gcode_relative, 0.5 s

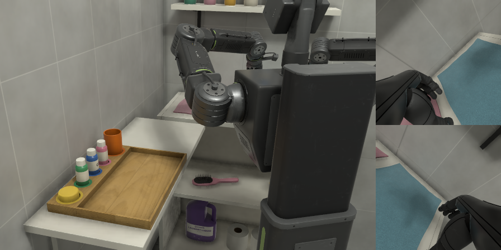R 442 -300 143, 0 0 -100, 88 -47 0, 81, tips 13 -10 103, 18 89 104, 3 90 105, -11 90 102, -24 88 86. L 536 -117 152, 0 0 -100, -89 46 0, 43, tips 12 -12 104, 18 -67 106, 3 -67 105, -11 -68 102, -24 -70 92. Base. Camera -744 452 538, 90 -20 -39, -21 -98 2

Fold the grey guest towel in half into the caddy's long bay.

T1 G91 G1 X20.5 Y-12.0 Z-23.1 A0.0 B0.0 C0.0 S58.2
T1 M100 (thumb) 0.2 17.0 1.4
T1 M100 (index) -0.1 -16.5 1.5
T1 M100 (middle) 0.1 -14.1 0.0
T1 M100 (ring) 0.1 -14.3 0.1
T1 M100 (little) 0.1 -8.4 4.2
T2 G91 G1 X21.2 Y-10.9 Z-25.3 A0.0 B0.0 C0.0 S40.4
T2 M100 (thumb) 0.1 -1.0 0.0
T2 M100 (index) 0.1 1.5 0.0
T2 M100 (middle) 0.0 1.1 0.0
T2 M100 (ring) 0.0 2.2 0.0
T2 M100 (little) 0.1 0.2 0.3
